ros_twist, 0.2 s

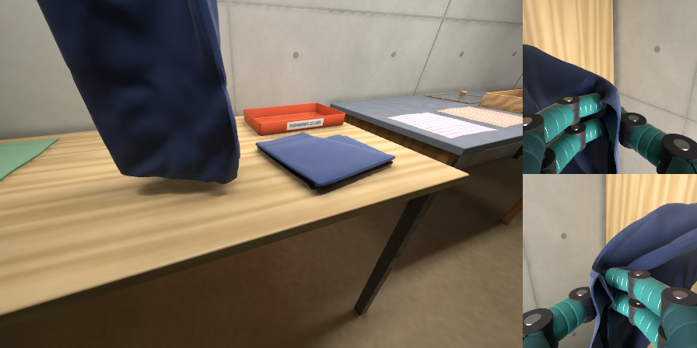R 567 -40 510, 71 7 -70, -69 -7 -72, 0, tips 0 -8 146, 12 4 146, -12 6 148. L 569 93 510, 71 -8 -70, 69 -8 72, 0, tips 0 5 146, 12 -13 146, -12 -10 148. Base. Head -20 32. Camera 192 -31 265, 80 -29 -53, -34 -94 0

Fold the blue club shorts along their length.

right_twist: {linear: {x: 0.067, y: 0.000, z: 0.052}, angular: {x: 0.00, y: 0.00, z: 0.00}}
right_gripper: {position: 0.000}
right_thumb: {thumb_x: 0.000, thumb_y: 0.000, thumb_z: 0.000}
right_index: {index_x: 0.000, index_y: 0.000, index_z: 0.000}
right_middle: {middle_x: 0.000, middle_y: 0.000, middle_z: 0.000}
left_twist: {linear: {x: 0.056, y: -0.001, z: 0.060}, angular: {x: 0.00, y: 0.00, z: 0.00}}
left_gripper: {position: 0.000}
left_thumb: {thumb_x: 0.000, thumb_y: 0.000, thumb_z: 0.000}
left_index: {index_x: 0.000, index_y: 0.000, index_z: 0.000}
left_middle: {middle_x: 0.000, middle_y: 0.000, middle_z: 0.000}
cmd_vel: {linear: {x: 0.000, y: 0.000}, angular: {z: 0.00}}
head: {pan: 0.00, tilt: 0.00}
